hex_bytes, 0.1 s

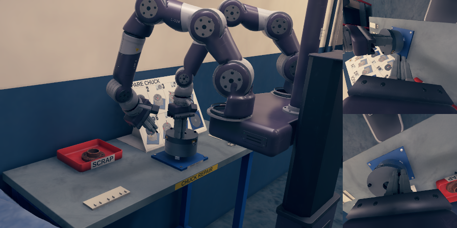R 66 492 1296, 0 100 0, -82 0 -58, 8. L -36 444 1217, 47 71 53, -47 71 -53, 4. Base. Camera 616, 2 30 95, 100 -7 0

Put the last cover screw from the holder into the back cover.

7FE7FA8008007FEAAAFF3800800800800800800FF1800800800
